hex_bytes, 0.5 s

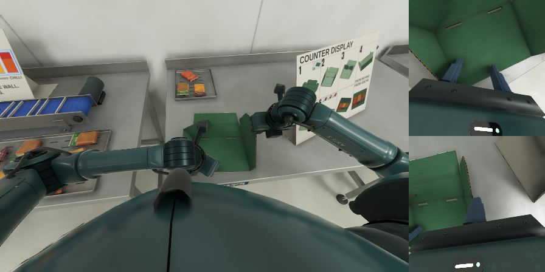R 188 416 351, -5 91 42, 100 1 9, 0. L 8 463 259, 28 86 42, 82 0 -57, 62. Base. Head -8 52. Camera 481, 0 79 62, 100 0 0

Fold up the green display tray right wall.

80554E8D6AAA782497FFF8008008008008008006EA800800800800800
